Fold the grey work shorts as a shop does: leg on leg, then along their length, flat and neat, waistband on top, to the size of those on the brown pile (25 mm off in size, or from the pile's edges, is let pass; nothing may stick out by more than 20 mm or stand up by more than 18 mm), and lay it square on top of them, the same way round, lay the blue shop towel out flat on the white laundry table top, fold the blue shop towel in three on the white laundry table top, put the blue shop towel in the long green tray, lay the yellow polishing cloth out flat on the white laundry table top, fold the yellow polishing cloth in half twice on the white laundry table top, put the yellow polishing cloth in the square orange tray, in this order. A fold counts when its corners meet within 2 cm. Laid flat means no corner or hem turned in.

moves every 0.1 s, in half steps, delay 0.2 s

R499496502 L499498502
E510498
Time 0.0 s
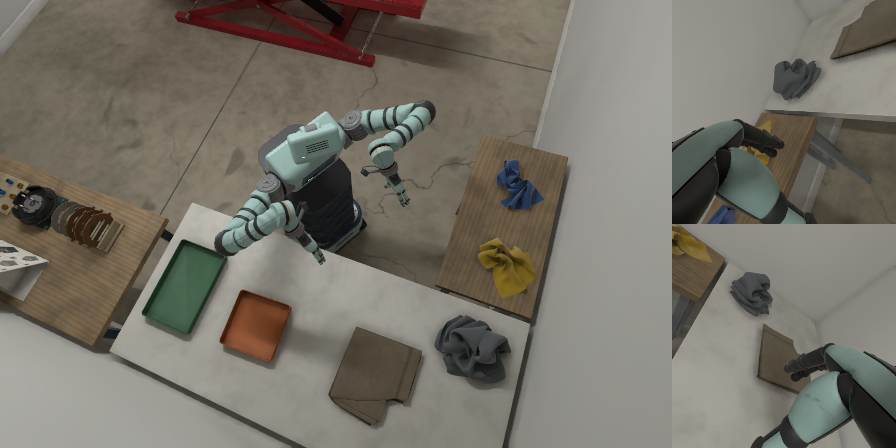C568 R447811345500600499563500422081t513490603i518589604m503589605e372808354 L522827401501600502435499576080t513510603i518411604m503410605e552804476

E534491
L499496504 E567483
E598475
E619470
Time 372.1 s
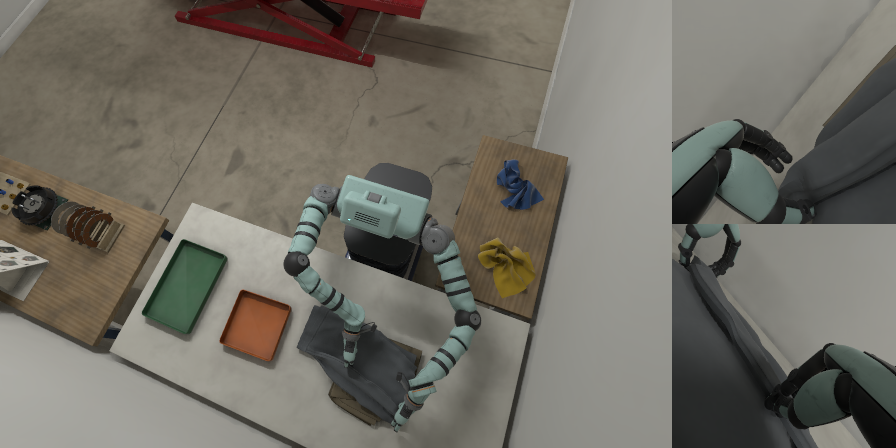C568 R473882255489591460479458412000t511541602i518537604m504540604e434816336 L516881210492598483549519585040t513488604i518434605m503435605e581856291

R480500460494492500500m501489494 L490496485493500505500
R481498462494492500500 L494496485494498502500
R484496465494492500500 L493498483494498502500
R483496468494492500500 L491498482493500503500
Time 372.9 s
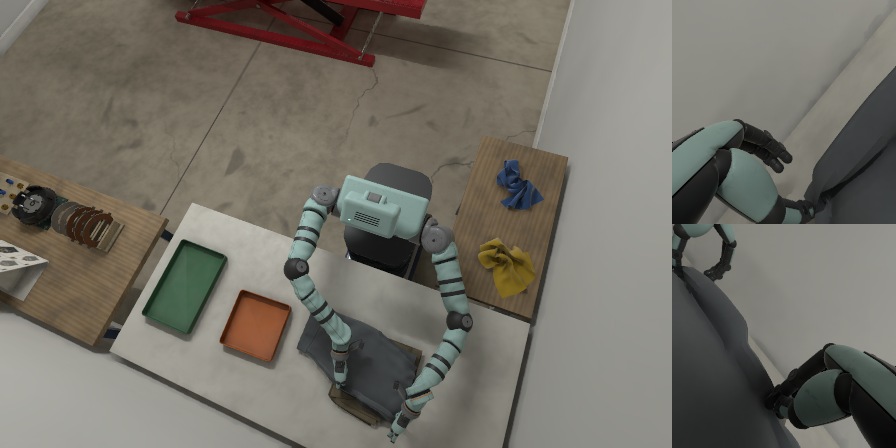C568 R465882237493588452490452413000t511541602i518537604m503539604e432826334 L512882201487596474547529583040t512488604i518434605m503435605e574857289

R478496466494496500500 L488498481496500501500
R481496469496496500500 L489498483
R487496477497496499500 L493498488496500501500
R490496487497496499500 L493498494
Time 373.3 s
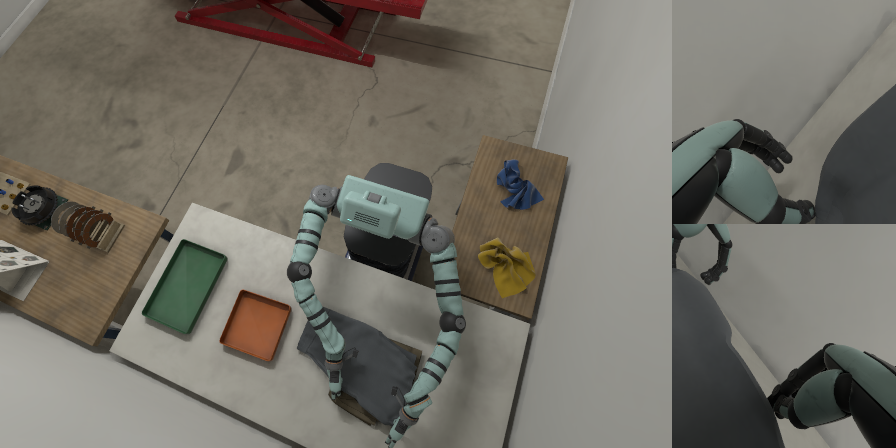C568 R460882228495586449494449414000t511541602i518537604m503539604e434832333 L509883196486595472547532582040t512488604i518434605m503435605e567856288

R496496495m501491494
hold
L500494506
hold
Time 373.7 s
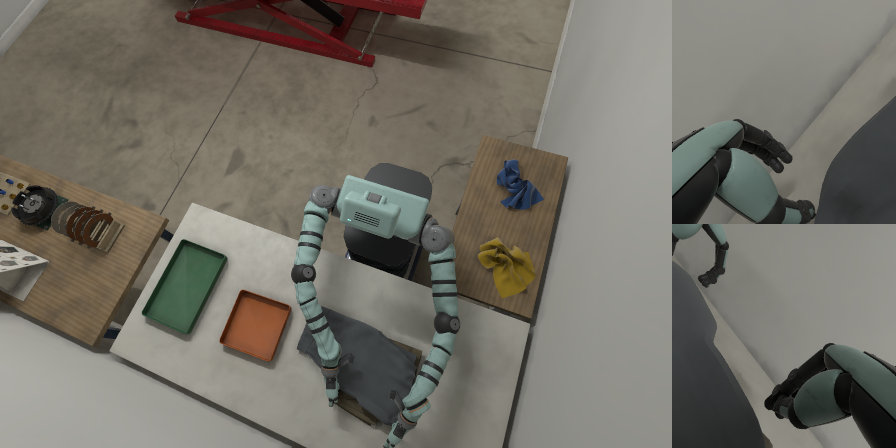C568 R458882223497586448496448415000t511541602i518537604m503539604e436836332 L508883193485594471547533582040t512488604i518434605m503435605e563855288

hold
hold
R499496509 L498496507
hold
hold
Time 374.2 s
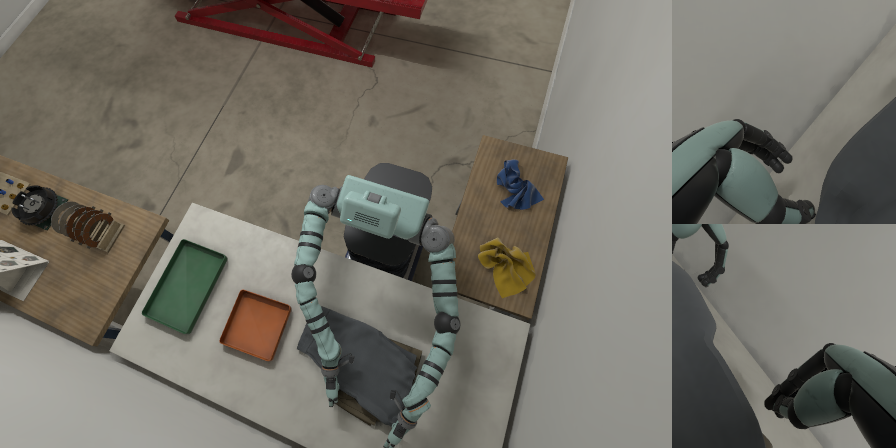C568 R458882223497585448496448415000t511541602i518537604m504539604e437836332 L508883193485594470547533582040t512488604i518434605m503435605e563855288

R498496507
hold
L500494506
R495482510502504499500t504518490i498489494m500496497 L509484507502500499500
R492462518504506500500t502495500i501509502m500511501 L525470510
R487448533509508501500t502475503i502528503m499529503 L541458518506500498500
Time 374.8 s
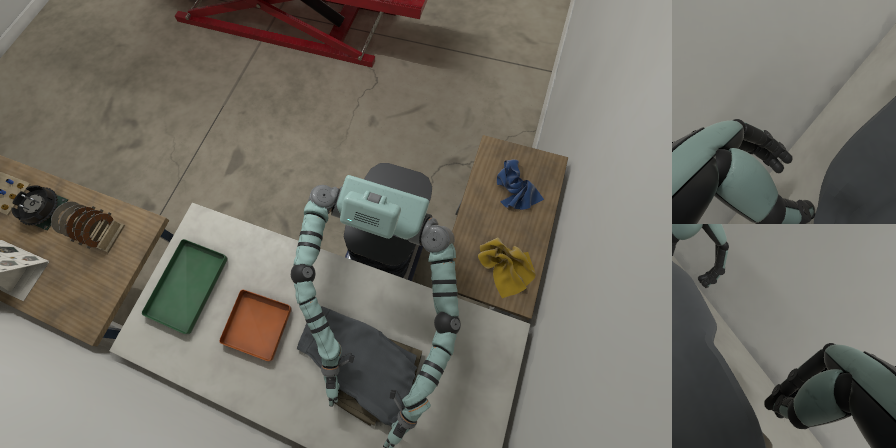C568 R458882224497585448496448415000t511541602i518537604m504539604e436835332 L508883193485594470547533582040t512488604i518434605m503435605e563855288

R477446545514512499500t501468503i500527501m500524502 L554456528509502495500
R464454557518514497500t501473502i499518500m500514500 L558458540509504495500
R453464566520512496500i498511499m501508499 L560464550509506495500
R447472572520512496500 L558472555510506494500
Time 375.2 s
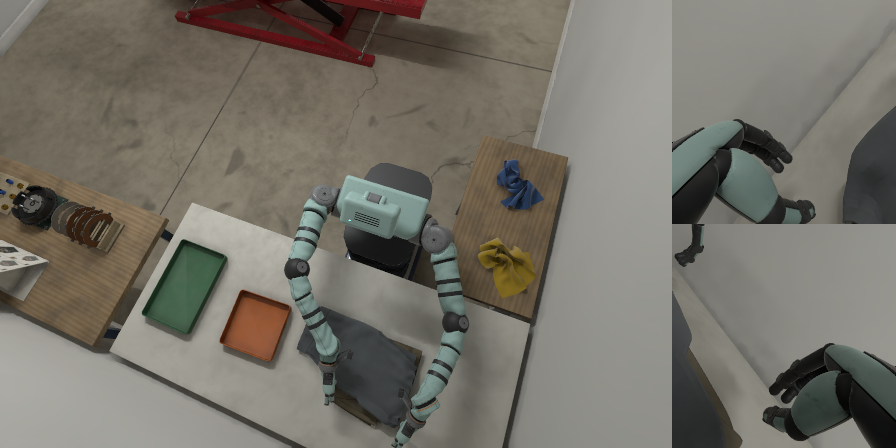C568 R455873229494589454490454412025t513523604i519559607m503562607e431823335 L517876196487596474548529583040t512488604i518434605m503435605e572853288

R446476577520514496500 L556480560512506493500
R448482576520514496500 L549484560513506495500
R450490575522512496500 L545488560511506496500
R452496575522512496500 L537494561510506494500e550484523
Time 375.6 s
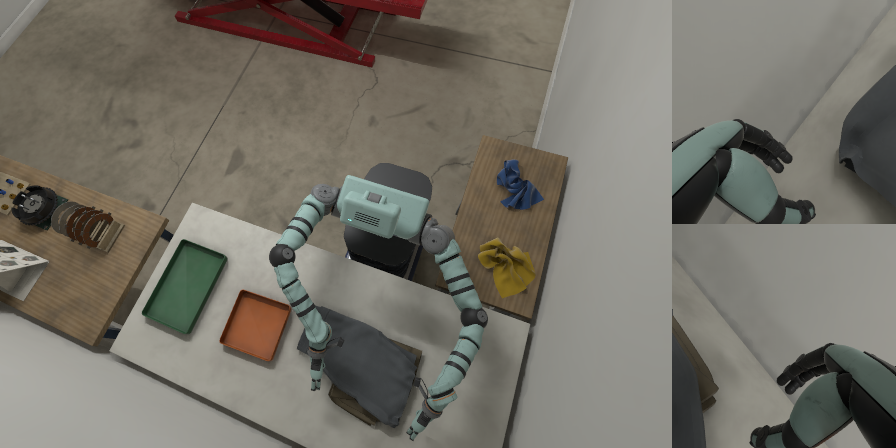C568 R445867245493594467480466408048t513509604i517569606m504569606e420810343 L530870207491598481552521583040t512488604i518434605m503435605e588851292

R447498574520514496500 L531498563510506494500
R450498575519514495500 L528498562510504494500
R454500574519512495500 L527496563510504494500
R463502564517510495500 L521496554510504494500
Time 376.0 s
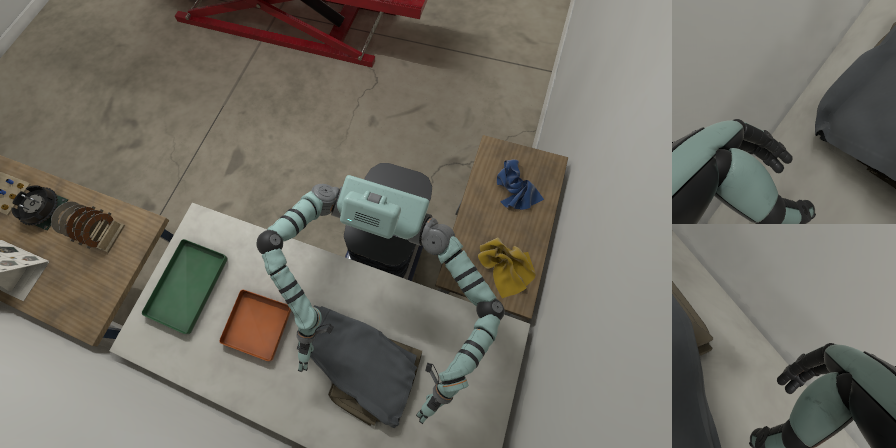C568 R434866261494598481470480407049t513509604i517570606m504570606e411803353 L539870221495599488557513581040t512488604i518434605m503435605e601848298

R472498550514508497500 L515500537507504497500
R481500529 L508502521506502498500
R494500511504502499500 L504498509
hold
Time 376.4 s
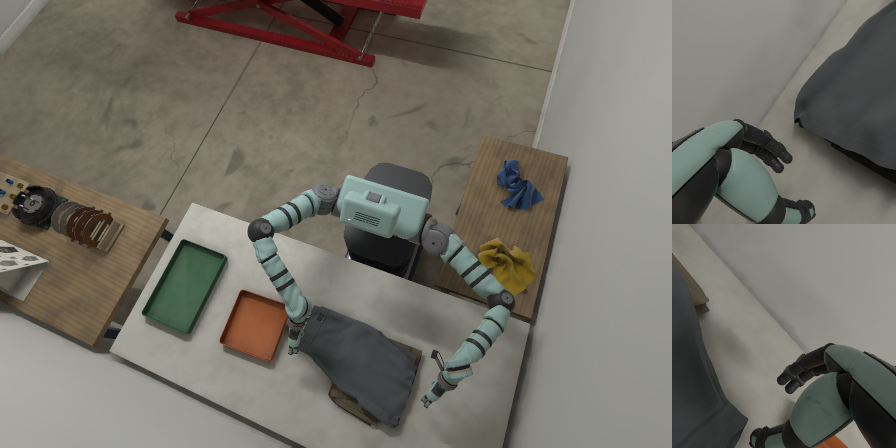C568 R426866275496600493462492408049t513509604i517570606m504570606e405799362 L544870232499600494559506580040t512488604i518434605m503435605e609844304

L499496503
hold
hold
hold
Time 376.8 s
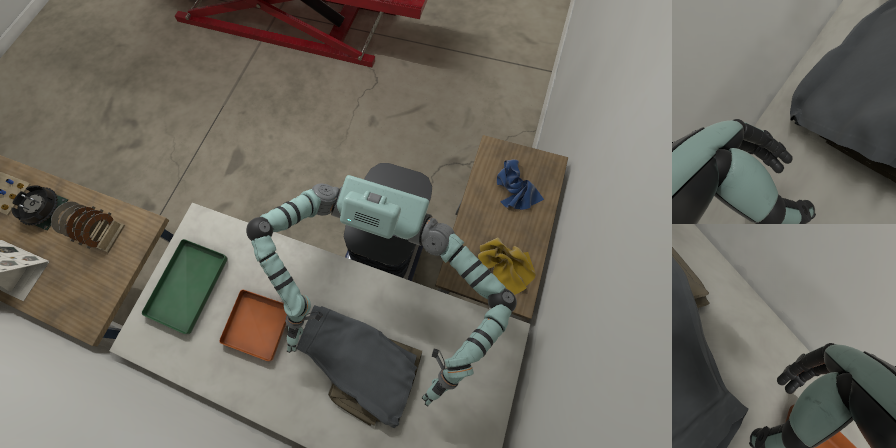C568 R426866276497600495462494408049t513509604i517570606m504570606e404799363 L545870232499600496559504580040t512488604i518434605m503435605e610843304

R500496500 L498496501
hold
R498498501
hold
hold
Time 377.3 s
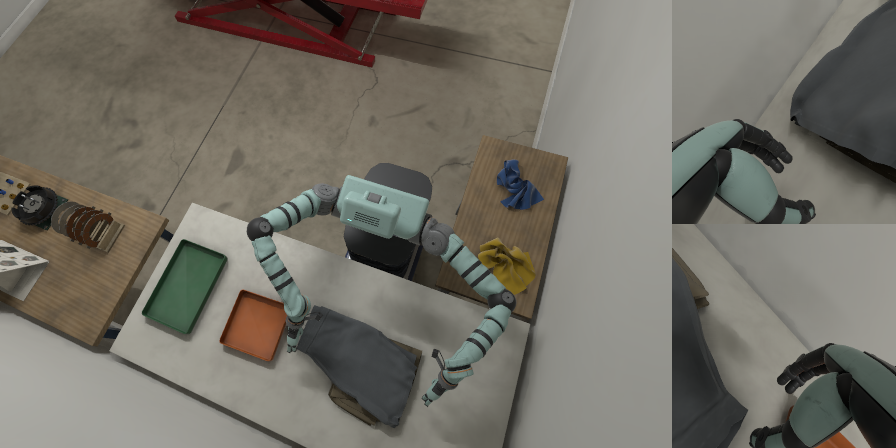C568 R426866276497600495462494408049t513509604i517570606m504570606e404799362 L545870232499600496559504580040t512488604i518434605m503435605e609844304

L499498520493498505500
L500500539488498509500t501494500i500504500m500502500
L499500554485496510500t500498500i500502500
R500496504 L497502563482494514500t501494500i500504500m500502500
